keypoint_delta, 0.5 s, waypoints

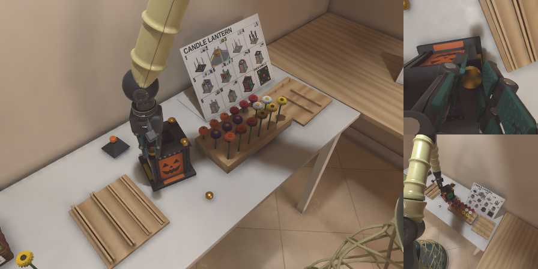R -147 696 602, 0 100 0, -100 0 -1, 21. Base. Camera 878, 0 73 69, 100 0 0

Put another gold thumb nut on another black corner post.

R498508500490500499508500499 B500500500
